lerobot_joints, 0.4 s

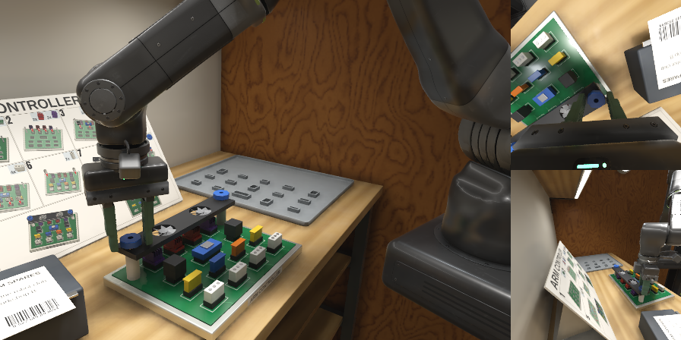R joints -60 52 75 0 53 -109, 397 461 89, 0 0 -100, 19 98 0, 39. Torso joints 486. Base. Camera -105 638 375, 73 -61 -32, -63 -78 4
{"j1.pos": -60.3, "j2.pos": 52.1, "j3.pos": 75.1, "j4.pos": 0.0, "j5.pos": 52.8, "j6.pos": -108.7, "grip.pos": 36, "t1.pos": 486.2, "forward.pos": 0.0, "left.pos": 0.0, "turn_left.pos": 0.0}

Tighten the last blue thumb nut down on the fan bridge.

{"j1.pos": -60.3, "j2.pos": 52.1, "j3.pos": 74.9, "j4.pos": 0.0, "j5.pos": 53.1, "j6.pos": -146.6, "grip.pos": 36, "t1.pos": 486.2, "forward.pos": 0.0, "left.pos": 0.1, "turn_left.pos": 0.0}
